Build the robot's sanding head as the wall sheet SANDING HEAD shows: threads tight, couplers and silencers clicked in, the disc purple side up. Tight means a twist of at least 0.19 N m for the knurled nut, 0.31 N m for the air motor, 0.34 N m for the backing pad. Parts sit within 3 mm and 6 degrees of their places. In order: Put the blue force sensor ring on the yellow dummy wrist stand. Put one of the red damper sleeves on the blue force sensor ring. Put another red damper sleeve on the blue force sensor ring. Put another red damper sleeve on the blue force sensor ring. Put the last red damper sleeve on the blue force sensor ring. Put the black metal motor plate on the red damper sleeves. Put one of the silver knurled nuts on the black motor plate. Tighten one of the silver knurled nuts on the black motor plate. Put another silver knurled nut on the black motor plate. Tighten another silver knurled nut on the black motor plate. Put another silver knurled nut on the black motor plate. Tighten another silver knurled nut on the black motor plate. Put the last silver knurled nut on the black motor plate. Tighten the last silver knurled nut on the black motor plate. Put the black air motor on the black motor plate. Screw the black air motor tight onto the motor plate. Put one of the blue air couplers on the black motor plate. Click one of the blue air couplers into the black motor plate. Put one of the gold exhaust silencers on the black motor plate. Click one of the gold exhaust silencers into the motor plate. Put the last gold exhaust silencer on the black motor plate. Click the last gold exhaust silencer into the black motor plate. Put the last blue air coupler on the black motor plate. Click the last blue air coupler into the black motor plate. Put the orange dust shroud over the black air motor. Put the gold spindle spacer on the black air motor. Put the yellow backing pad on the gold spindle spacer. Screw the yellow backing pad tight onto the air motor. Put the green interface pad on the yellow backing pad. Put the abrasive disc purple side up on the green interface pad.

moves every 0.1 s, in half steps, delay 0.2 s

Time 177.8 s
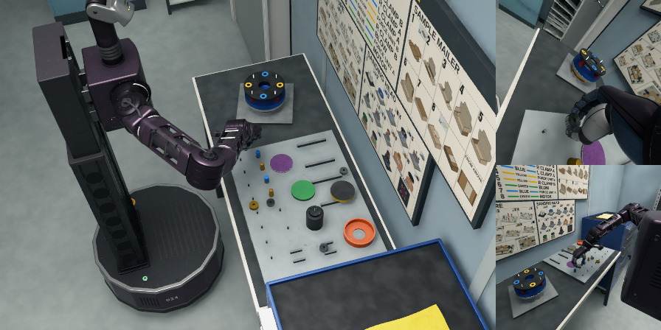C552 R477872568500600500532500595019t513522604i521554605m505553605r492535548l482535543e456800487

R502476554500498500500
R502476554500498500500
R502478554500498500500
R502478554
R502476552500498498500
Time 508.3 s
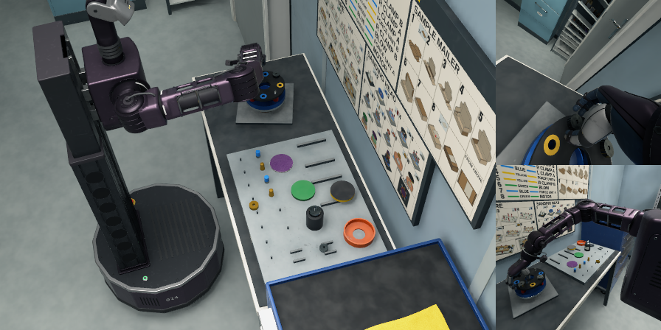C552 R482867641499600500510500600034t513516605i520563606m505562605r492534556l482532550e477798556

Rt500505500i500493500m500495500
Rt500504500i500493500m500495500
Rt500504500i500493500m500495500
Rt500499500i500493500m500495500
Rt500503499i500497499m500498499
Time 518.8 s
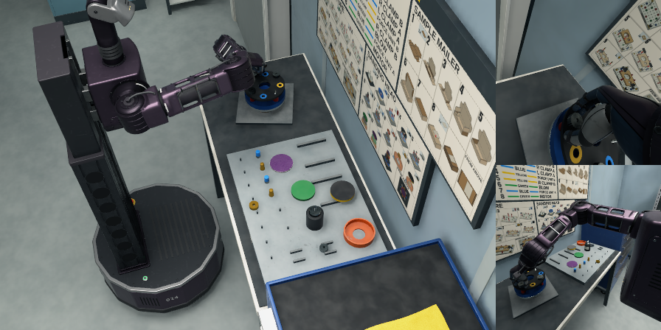C552 R482868641500600500586500552035t513516605i520563606m506563606r492534555l482533550e474799566

R498500500500414502500
R498498502502424502500
R500496502502440500500
R500496502502462500500
hold
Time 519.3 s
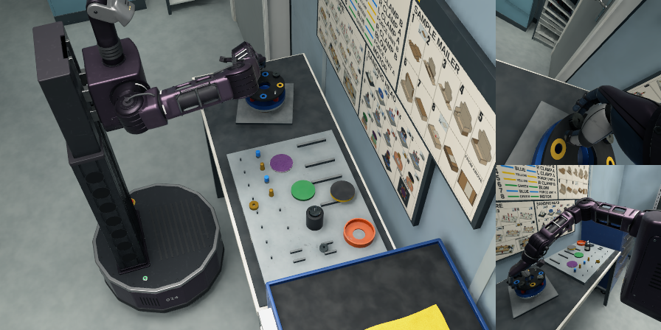C552 R482868641500600499522501598035t513516605i520563606m505563606r492534555l482532550e476796557

hold
hold
Rt500505500i500493500m500494500
hold
Rt500505500i500493500m500494500
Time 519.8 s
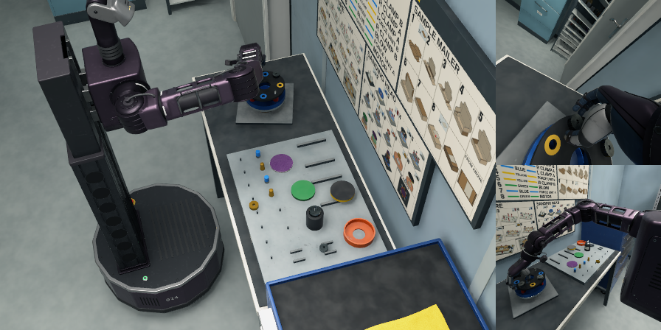C552 R482867641500600500510500599032t513517605i520561606m505562606r492534555l482532550e477798557

Rt500505500i500493500m500494500
Rt500505500i500493500m500494500
Rt500500499i500492499m500498499
R498500500500502500500t500505499i499496499m500496498
R498502500500516500500t501512497i498494498m499493497r500500499l500501498
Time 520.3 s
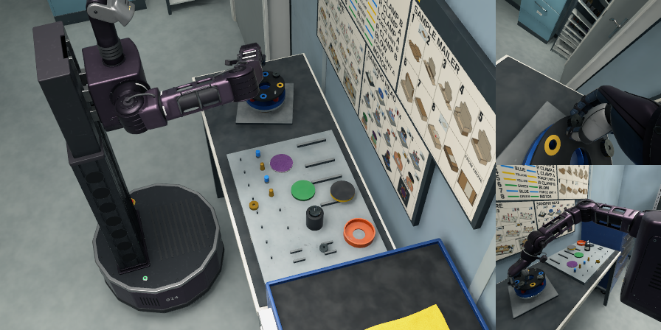C552 R482867641500600500510500599019t513521605i521552606m506555606r492534555l482532550e477798557

R498502498498534500500t502519495i498492497m499491497r500500497l501500498e497484508
R498502498498554500500t502517495l501500498e500496506
R498502498500570500500m500491496r500500498l501500498
R500500498500578498500t502517494i498490496m500489495r500500498
R500500498500580498500r500500498l500500498
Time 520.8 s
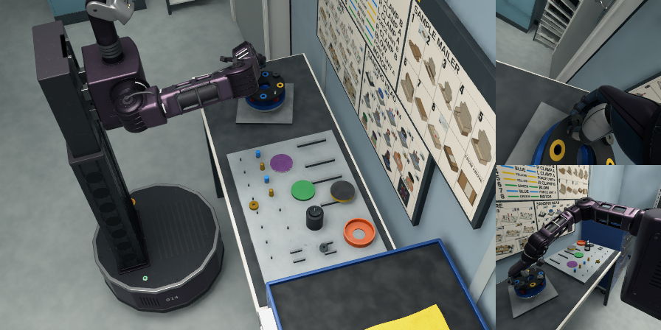C552 R482868641499600499543501590017t512524604i521551606m505555606r492533552l483533548e476796558

R500500498500580498500t502516495r500500498l500500498
R500500498500580500500r500500498
R498500496500580500500m499489496r500500498l500501498
R498500496498580500500
R498500496498580500500e473502562
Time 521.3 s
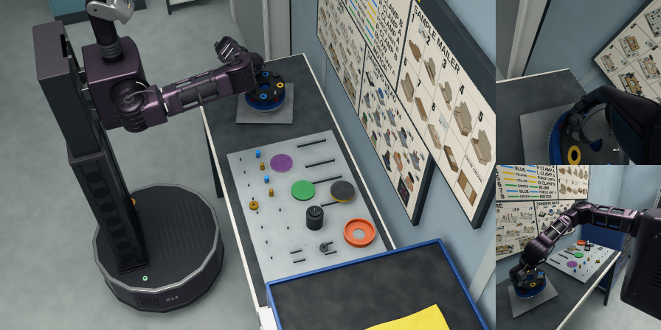C552 R483868641499600501591500541017t513524604i521551606m506555605r492533549l482533545e474800568

R496500496498580500500r500501499l500501499e460472573
R497500494498580500500e449454580
R495500494498576500500e443454578
R495500494498562500500e449468562
R495500494498546500500t499517495m500490496r500501499e460482543
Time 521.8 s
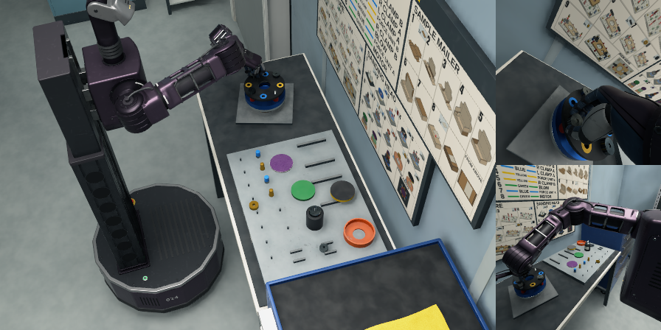C552 R483868641500600501598500480017t514523604i521552606m505554605r492534548l482535543e467796582

R494500496500526502500e478494522
R494500496
hold
hold
Rt498512497i498492498m499493498r500501500
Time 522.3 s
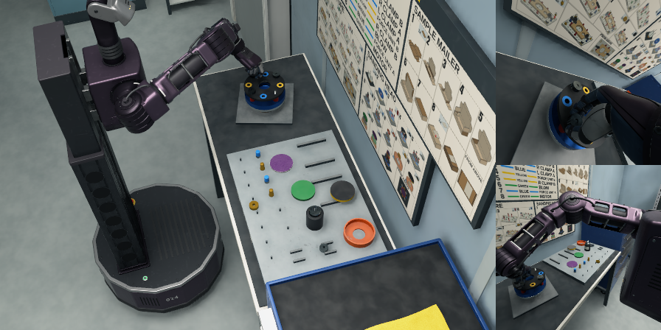C552 R483868641500600501589500454017t515523604i521552606m506554605r492535547l482535543e459791591

Rt499504499i499498499m500498499r500501500
Rt500499500i500501500m500501500r500499500
Rt500497500i500503500m500503500r500499500
Rt500495500i500506500m500505500
Rt499491500i500510499m500508499r500499502l500499503
Rt498495500i499509499m500505500r500499505
Rt498498500i499504500l501498503
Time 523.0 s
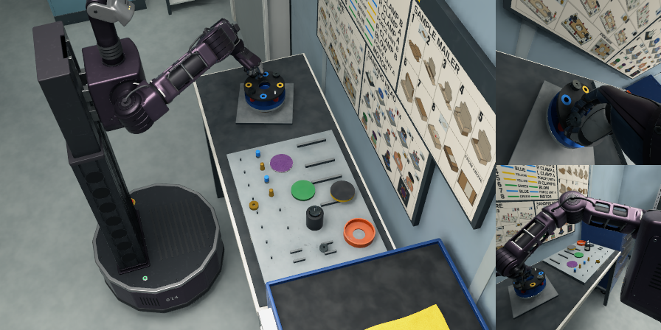C552 R482868640500600501589501454027t515519604i521558606m506559606r492535547l482535543e459791591

R498498500500496500500t499501500i499500500m499500500l501499504
R498498500500480500500r500500502e513500485
R498500500500460500500i500499500e529506466
R498500500500436500500r500500502l500500501e547516444
R498500502500418500500l500500501e556530424
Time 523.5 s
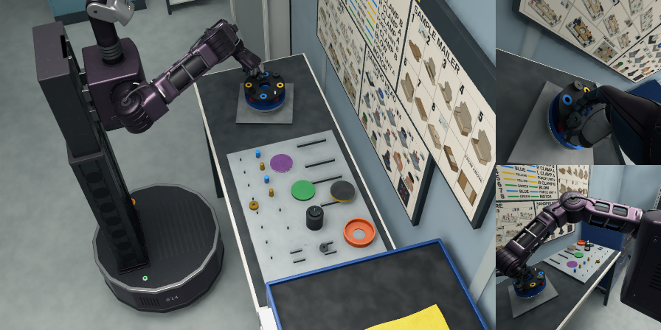C552 R482868640500600500593501463035t513516605i520563605m505563605r492534553l482533549e460791590

R498500502500410500500r500500502e557544414
R498500502500408500500e549540414
R500498500502408500500
R498500502502408500500
R498500502500410500500
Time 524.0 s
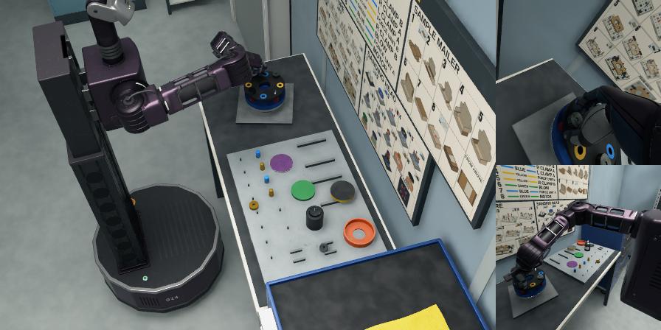C552 R482868641499600500591501542034t513516605i520563606m505563605r492534556l482533550e474799568

R498500502500410500500
R498500500500412502500
R498500500500416502500
R498498502502430500500
R500496502504446500500
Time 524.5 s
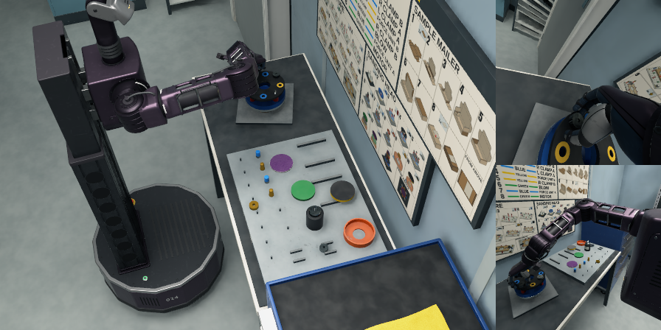C552 R482868641500600499542501591034t513516605i520563606m505563605r492534556l482533550e476797559

R500498502502468502500
hold
R498500502500498500500
hold
hold
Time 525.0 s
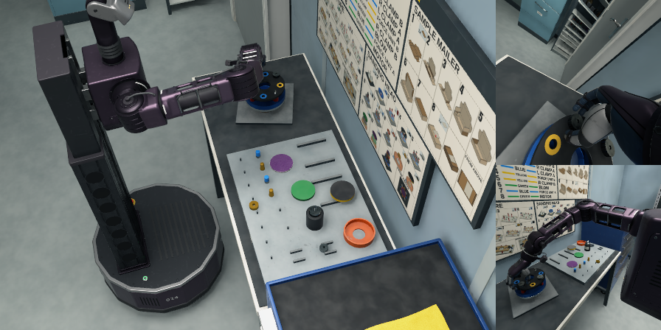C552 R482868641499600500510500599034t513516605i520563606m505563605r492534556l482533550e477797557

R500500500
R502500500t500505500i500494500m500495500
hold
Rt500505500i500494500m500495500
R498500500t500504500i500494500m500495500
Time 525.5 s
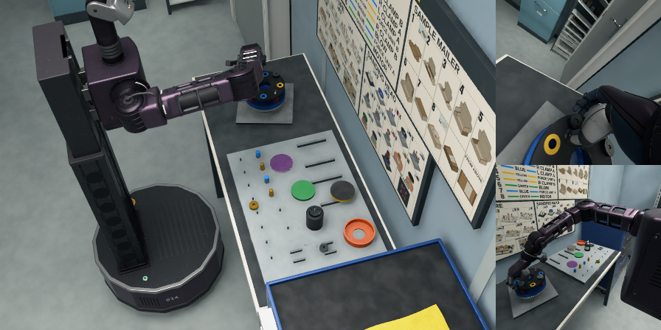C552 R483868641499600500510500599027t513519605i520559606m505559605r492534556l482533550e477798557

Rt500504500i500494500m500495500
Rt499499500i500494500m500495500
Rt500505499i499496499m500498499
Rt501516495i498493497m500494497r500500498l500500498
Rt502526491i498489495m500490495
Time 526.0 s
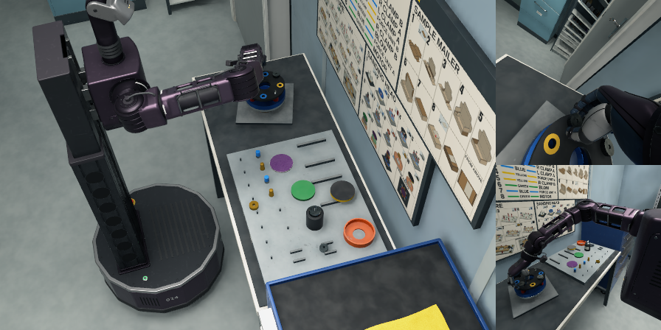C552 R483868641499600500510500599020t513521605i520553606m505554605r492534556l482533550e477798557

Rt502527490i498487495m500488495r500500497
Ri498486495l501500498
Rr500500498
R498498502498508500500r500500498l501500498
R498498500498522500500t502526490r500500498l500500498
R498500500498542500500e498490504
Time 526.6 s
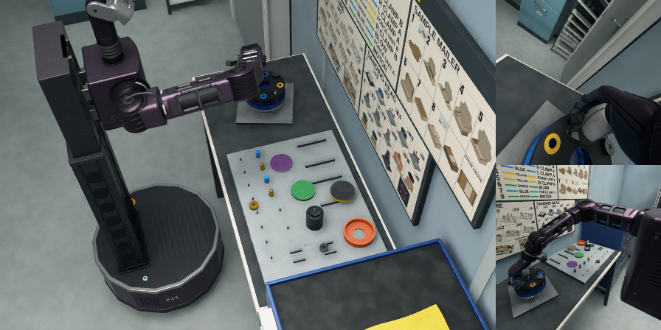C552 R483868641499600500511500599017t513523604i521552605m506554605r492533552l483533547e477797557

R498500500500562500500m498487494r499500498l500500498e500506504
R500498498500574498500
R500498500502580498500
R500498500502580498500t505525490r500501499l500501499
R500498500500580500500
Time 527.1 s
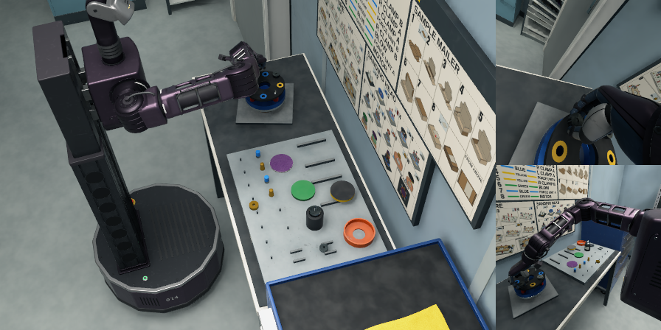C552 R483868641499600499548501588016t512524604i521552605m504554605r492533549l483533544e476797559

R500498500500580500500
R500498500500580500500t503518494i497490497m501492497r500501499l500501499
R500498498500578500500t503519493i497489496e479520554
R498500498498578500500t504522492i497488496m501491496r500501499e471494562
R498500498498578500500t503520493i497489496m500492497r500501499l500501500e456460577
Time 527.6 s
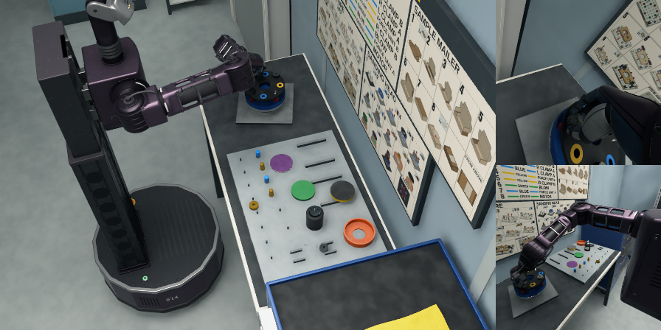C552 R483868641499600501596501529017t513523604i521552605m504553605r492535548l482534543e472801572

R498498498498578498500t503518494m500493497e445446584
R498498498500570498500e446460572
R500498498500556500500e455476555
R498498498500536500500t503520493m500492497e469488536
R498498498500516500500t504521493e485494517
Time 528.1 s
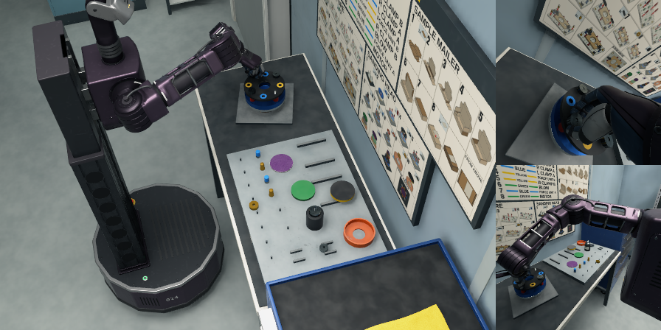C552 R483868640500600501594500465017t513523604i521552605m505553605r492536547l482535543e461792589

Rt505524491i497487495m500490495
Rt506526490i497486495m500488495
hold
Rt505520493i498489496m500491496
Rt502507498i499497499m500497499
Rt500499500i500501500m500501500
Rt500497500i499504500m500503500
R498498498500500500500t500496500i500505500m500505500
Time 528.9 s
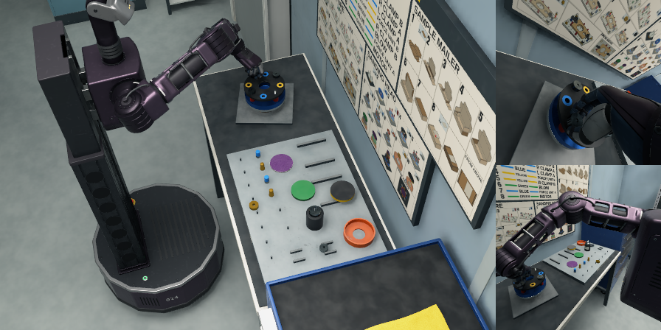C552 R483868640500600501589500455018t511523604i521553605m505554605r492536547l482535543e459791591

Rt501493500i500510500m500508500r500500503l500498502
Ri499508500r500499503l501497503
Rt501498500i499504500r500498506l500499504
Rr500500503l500500502
Rr500500503l500500502
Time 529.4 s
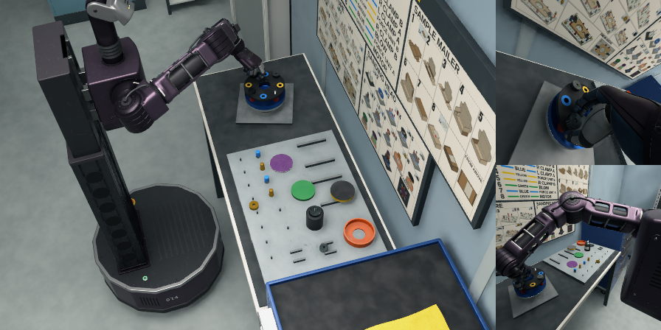C552 R483868640500600501589500454034t512516604i521563606m505562605r492535549l482533545e459791591

R498500500500498500500
R498500500500484500500r500500502l500500501e513504487
R498500500500464500500l500500501e527506470
R498500500500442500500r500499502l500500502e542514449
R498500500500426500500e552528430
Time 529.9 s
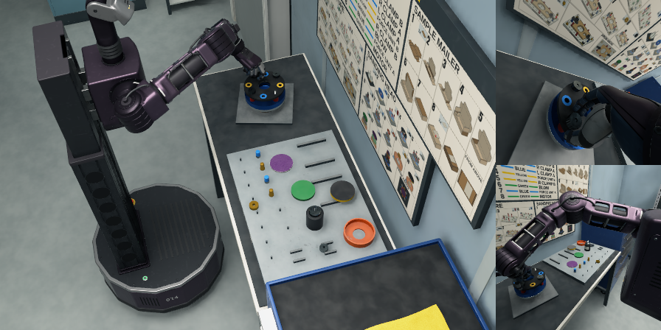C552 R482868640500600500592500461034t512516604i520563606m505563605r492534554l482533548e461792588

R498500502500418500500e555542418
R498500502500414500500e549540416
R500498502502414500500e536518425
R498500500502416500500
R498498500500416500500
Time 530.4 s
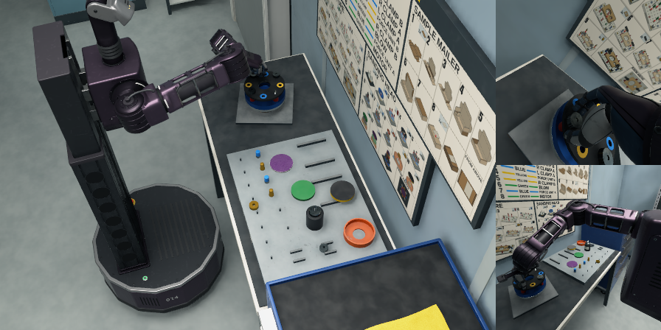C552 R483868641499600500596501527034t512516604i520563606m505563605r492533556l482533550e473799570

R498498502500418500500
R498500502502432500500
R498500500502450500500
R500498500500472502500
hold
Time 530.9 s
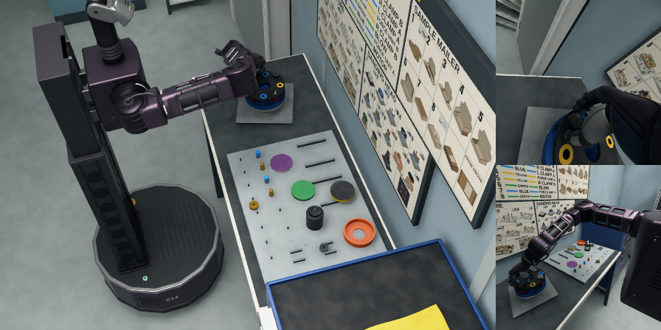C552 R483868641500600500562500579034t512516604i520563606m505563605r492533556l482533550e476798560

hold
hold
Rt500505500i500494500m500495500
hold
Ri500494500m500495500
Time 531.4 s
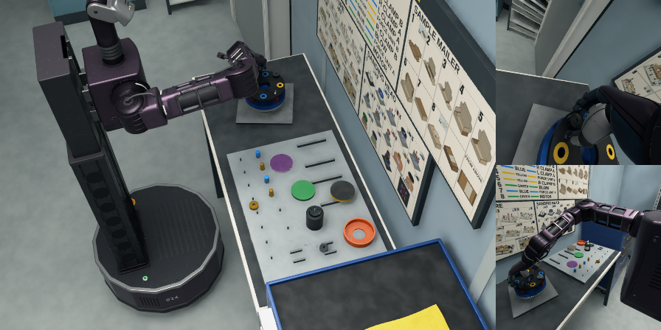C552 R483868641499600500551501586032t513517604i520562606m505562605r492533556l482533550e476797559

Rt500504500i500494500m500495500
Ri500494500m500495500
Rt500501500i500494500m500495500
Rt500505499i499496499m500498499
Rt502517495i498491497m500493497r500500498l501500499
R496500500t503528489i497486494m500489494l501500498
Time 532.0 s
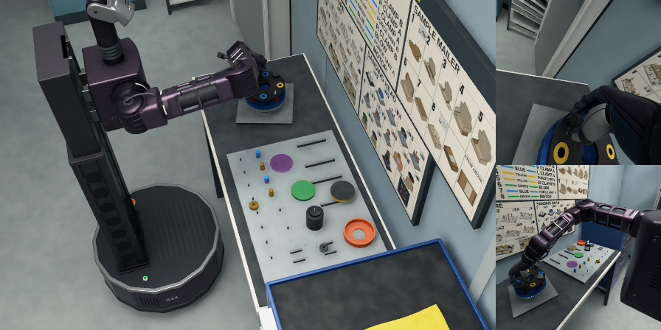C552 R483868641499600500552501586020t513521604i520553606m505554605r492533556l482533550e476797559

Rt503530488i498484494m500487494r500500497
Ri498483494m500486494l500500498
Rt503529488m499486494r500500498l500500498
R498498500500506498500r500500498
R498500500500518498500r500500498l500500498
R498500502500526500500
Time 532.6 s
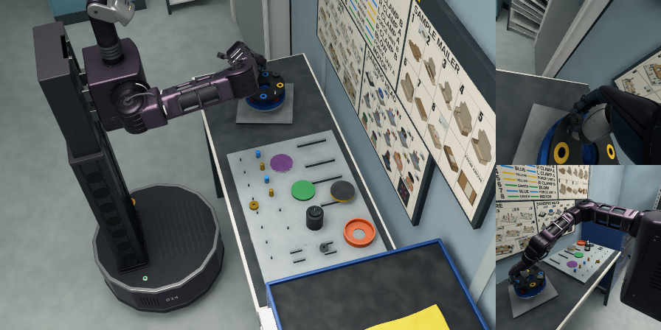C552 R483868641499600500552501585017t513524604i522552606m505554605r492533552l482533546e476797559

R498500502500530500500i495484493r500500498l500501498
R498500500500524500500t504526490i496486494m500489495r500500498
R498500500500514500500t504521493i497489496m501491497r500501498
Rt506522492i498488495m501490496l500501499
Rt506525490i497486495m500488495
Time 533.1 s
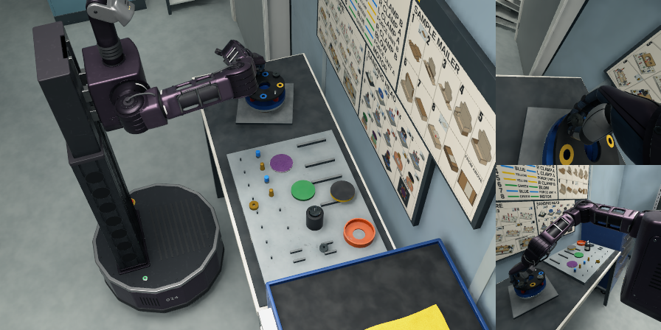C552 R483868641499600500568500573016t510524604i521552605m504553605r492533549l482534544e476798561

Rt507528488i496485494m499486494r499501499l500501499
Rt507529487i496484493m500486493
Rm500486493
R500498500500506500500r500501499
R498498500500518500500t507526490i496485495m499488495
R500500500500528500500t507527489i496484494m500487494r500501499
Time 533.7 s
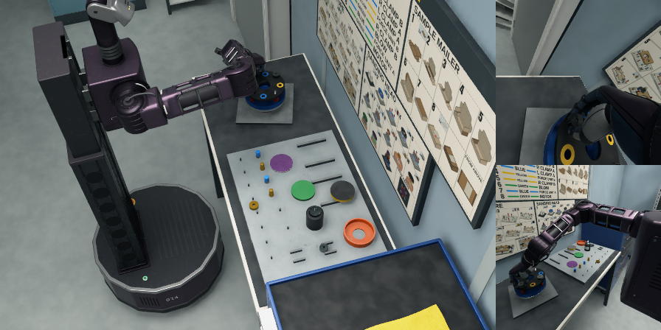C552 R483868641499600500569500572016t511524604i521552605m505554605r491535547l482535543e476798561

R500500500500532500500t508529487r500501500
R500498500500526498500i496483493
Rm500486494
hold
hold
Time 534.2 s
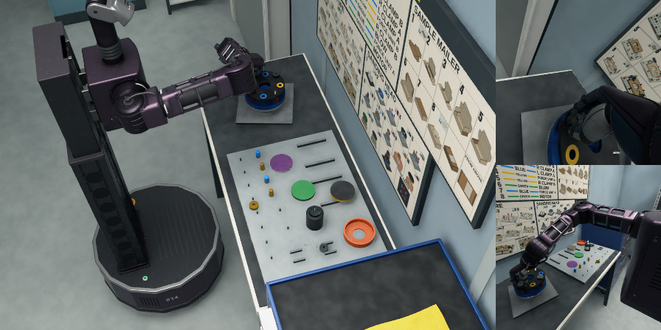C552 R483868641500600500583500556016t510524604i520552606m504553605r492536547l482535543e475799565

R500500498500514500500
R500500498500526500500
R500500498498532500500
R500500498498530500500t510529487
R500500498500520500500
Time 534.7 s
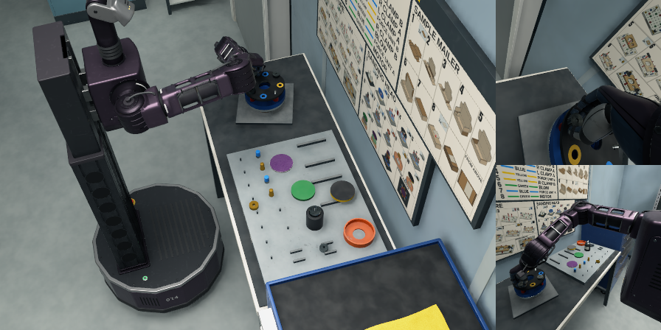C552 R483868641500600501588500547016t510524604i520552606m505554605r492536547l482535543e474800567

hold
hold
R500500498498514500500
R500500498498526500500e495512516
R500500498500532500500t512529487m500486493e495522518
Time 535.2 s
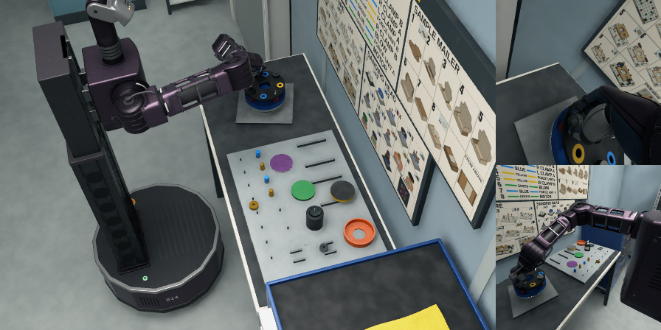C552 R483868641500600501593500536016t510524604i520552606m505554605r492536547l482535543e473800570

R500500496500530500500e495520516
R498500496500520500500
R498500496500510500500
hold
hold
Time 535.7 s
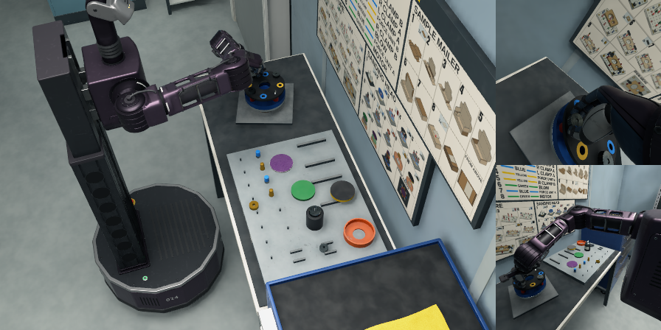C552 R483868641500600501599500516017t510524604i520552606m505554605r492536547l482535543e472803573

R500500496498514500500e493484513
R500500496498526500500e483472531
R500500496500532500500t513530487e479468536
R498498496500532500500e479472530
R500498496500522500500e486482521
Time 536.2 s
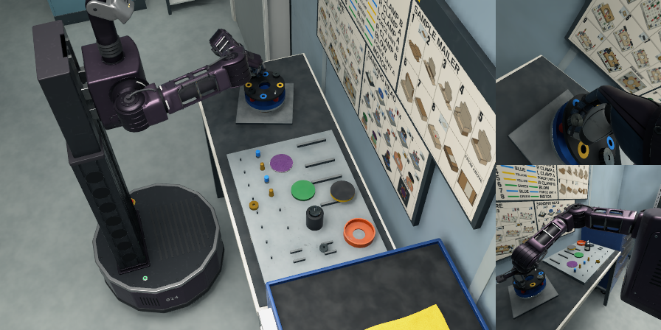C552 R483868641500600500600500505017t510524604i520552606m505554605r492536547l482535543e470799577

hold
hold
R498500500
hold
hold
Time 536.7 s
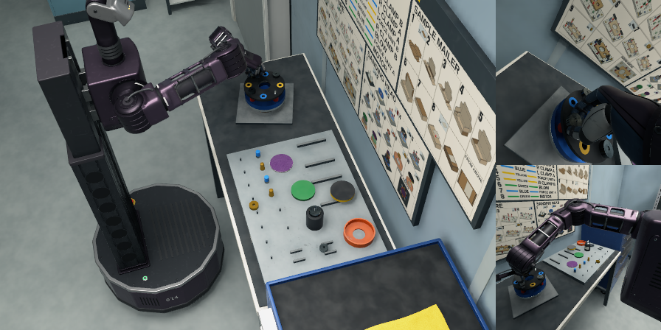C552 R483868640500600501600500494017t512523604i519553606m505552604r492536547l482535543e468797580

hold
hold
R496502502
Rt512531486m499488495
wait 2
R498500502500514502500e491492515
R498500502500526502500e482484527
R498500502500532500500e475482534
R498500504500530498500e475486532
R498500504500520500500t513531486i498481492m500491496e482492523
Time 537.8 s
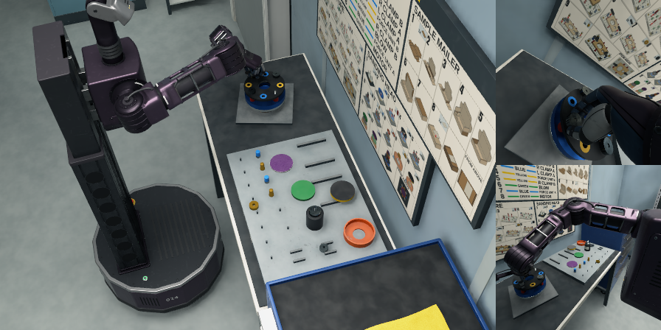C552 R483868640499600501599501483016t511523604i519553606m505551604r492536547l482535543e465794584

R498500504500510500500
hold
hold
R500500504500514500500e491498513
R500500504500526500500t515530486i496480492e480492524
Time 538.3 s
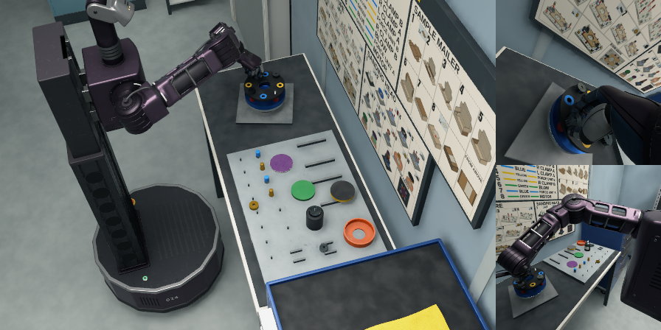C552 R482868640500600501596500472015t510524604i521553606m505551604r492536547l482535543e463793586

R500500504500532500500e473492532
R500500504500530500500e473494530
R500500506500520500500t516530485i492480491e482498521
hold
hold
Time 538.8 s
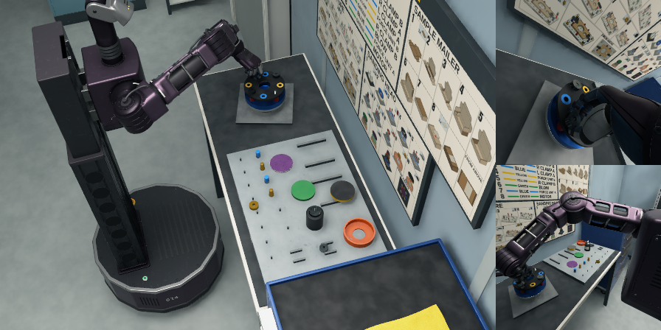C552 R482868639500600500589501455014t510525604i525552605m505551604r492536547l482535543e459791591

R502498506t517529486i501480492
Rt505527488i503482493m500492496
Rt501513496i502490497m500498499
Rt499499500i499499500m500504502
Rt502496501i499502500m500506502
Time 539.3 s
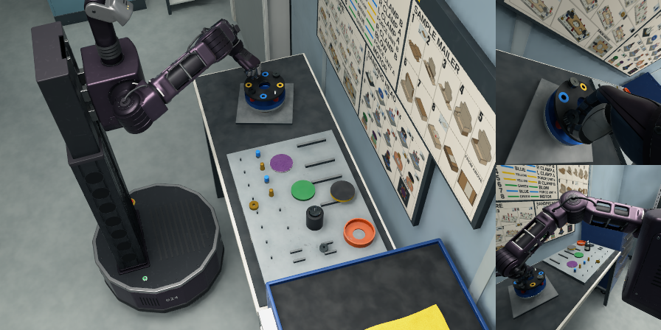C552 R481868639499600500587501451008t510528603i516554606m505544601r492536547l482535543e458791592

Rt502494500i499504500m500508502
Rt502488500i499509499m501517502r500500501l500500501
Rt502488501i501512499m501522504r500497503l501497503
Rt501492501i503509499m501526504r500499504l500499503
Ri504502500m501511502r500499503l500499505
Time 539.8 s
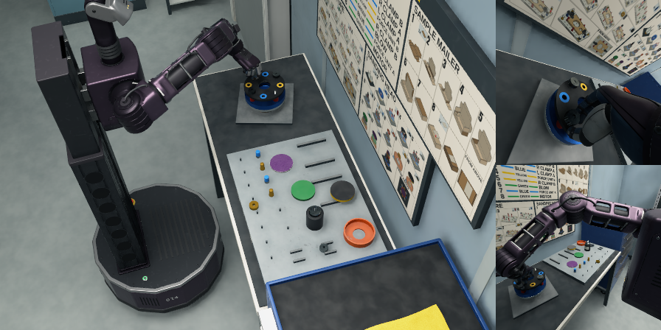C552 R482868640500600501587501451027t511518603i514562605m504554603r492536548l482535543e458791592

Ri503498500m501501500
Ri502498500m500496500r500500503l500499503
R498500500t501500500
Ri501499500m500498500r500500503
Rl501500501
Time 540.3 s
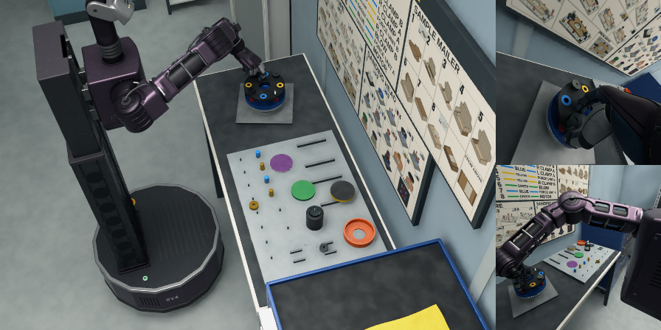C552 R482868640500600501587501451041t512513604i519566605m505567605r492534553l482533549e458791592

hold
Rr500500501
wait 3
R500500498
hold
hold
R498498498
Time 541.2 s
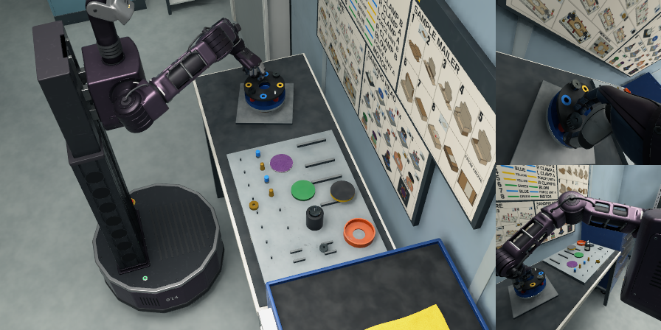C552 R483868640500600500587501451040t513513604i520565605m505566605r492534555l482533550e458792592

hold
R498496500
R498488500
R500478498
R501464488
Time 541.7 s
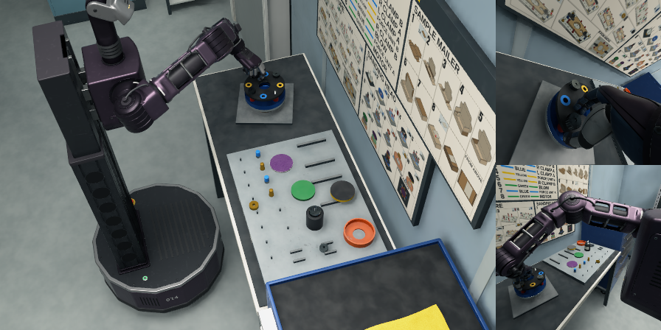C552 R482867640500600501587501451040t513513604i520565605m505566605r492534555l482533550e458791592

R504456474500498500500
R510460447500492500500
R517472419500488500500e541460421
R520482401500486500500e550472402
R521488397500486500500e538468403
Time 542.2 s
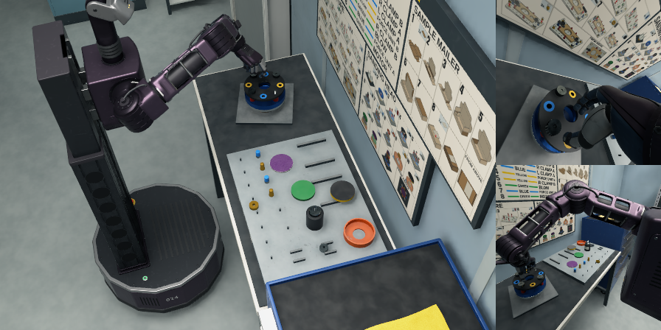C552 R485859630500600501590500456040t513513604i520565605m505566605r492534555l482533550e463781581

R521492397500486500500e519454411
R521492397498486500500e513458411
R521492397498486502500e514468405
R521494395498486502500
R521494397500488500500
